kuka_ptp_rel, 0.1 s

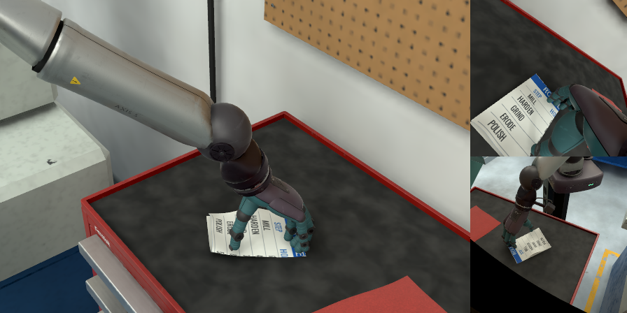R joints -1 40 -59 108 52 31 -23, 394 -339 24, -11 16 -98, 46 -87 -19, 81, tips 15 -1 125, 21 94 126, 4 96 125, -13 95 122, -27 95 107. Torso joints 718. Camera -317 -375 720, 79 9 -60, 12 -99 1

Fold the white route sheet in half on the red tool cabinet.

PTP_REL {A1 -0.38, A2 -0.26, A3 -0.53, A4 -0.06, A5 -0.46, A6 0.40, A7 0.35}
GRIP(80.1)
SET_thumb({thumb_x 0.4, thumb_y 1.8, thumb_z 0.3})
SET_index({index_x 0.0, index_y -1.4, index_z -0.3})
SET_middle({middle_x -0.2, middle_y -2.2, middle_z 0.3})
SET_ring({ring_x 0.0, ring_y -1.1, ring_z 0.0})
SET_little({little_x -0.4, little_y -1.3, little_z 0.2})
